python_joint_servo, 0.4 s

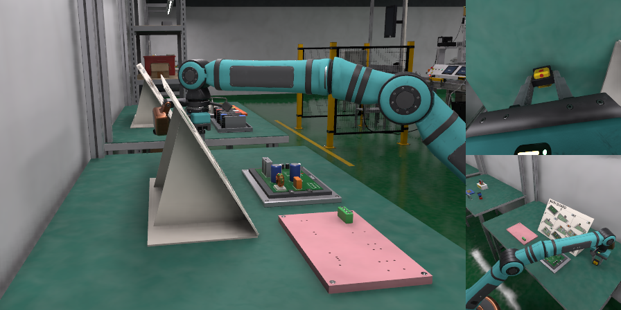R joints 35 41 48 0 91 -36, 864 -554 32, 0 0 -100, -2 100 0, 39. Camera 1104 711 321, -25 -94 -22, -96 26 -1
arm.servo_j([0.604, 0.717, 0.836, 0.000, 1.587, -0.622])
arm.gripper.move(0.039)

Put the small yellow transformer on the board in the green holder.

arm.servo_j([0.589, 0.565, 0.998, 0.000, 1.579, -0.580])
arm.gripper.move(0.029)
